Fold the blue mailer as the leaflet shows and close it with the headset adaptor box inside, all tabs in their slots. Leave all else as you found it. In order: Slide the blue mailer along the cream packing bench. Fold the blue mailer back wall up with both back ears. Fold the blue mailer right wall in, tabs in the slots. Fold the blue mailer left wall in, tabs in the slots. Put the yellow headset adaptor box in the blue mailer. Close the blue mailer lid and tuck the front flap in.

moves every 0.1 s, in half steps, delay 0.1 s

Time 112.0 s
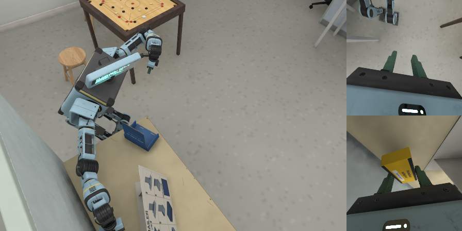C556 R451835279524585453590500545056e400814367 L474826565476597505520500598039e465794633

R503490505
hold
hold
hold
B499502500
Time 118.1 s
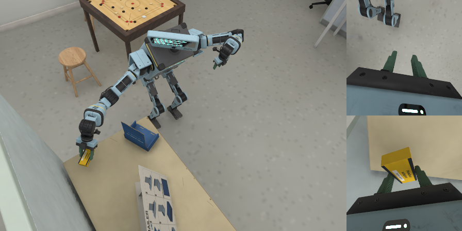C556 R388833392483585450595500469056e412813489 L604826578487597520583500555039e644794634

B520525475
B518523477
B516521480
B514519482
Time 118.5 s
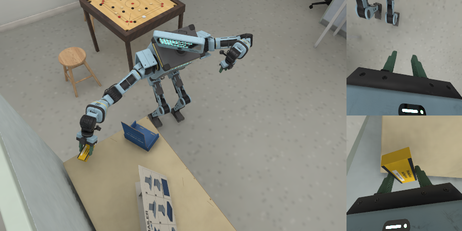C556 R386833399480585451592500462056e417813495 L615826569488597521587500549039e659794622

B512517484
B511515486
B509512489
B507510491
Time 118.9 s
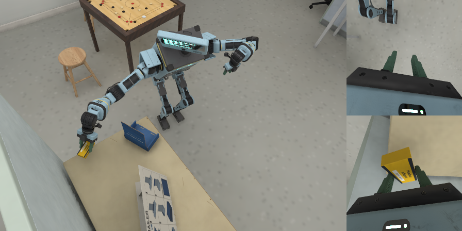C556 R385833404478585452591500458056e421813499 L622826564489597522589500545039e669794614

B505507493
B504505495
hold
B502501496
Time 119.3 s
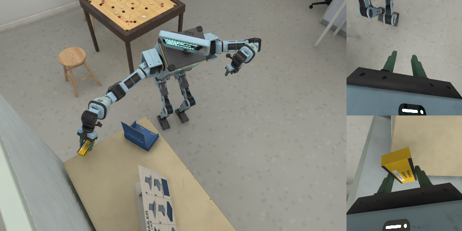C556 R384833406477585453590500456056e422813500 L624826561490597522590500543039e673794610

B505501489
B509502478
B514503468
B518504459
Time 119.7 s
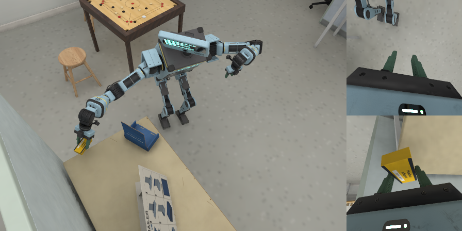C556 R377833411475585454588500452056e420813502 L623826555491597522592500539039e674794603

B522505451
B526505443
B529506436
B531506430
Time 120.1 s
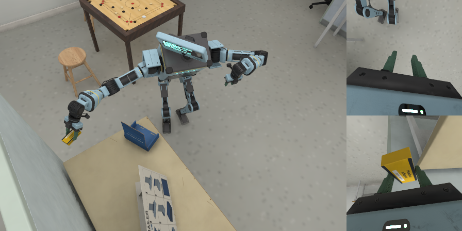C556 R354833428468585458579500439056e411813511 L620826532494597523597500525039e677794574

B533506425
B534506422
B535506420
B536506419
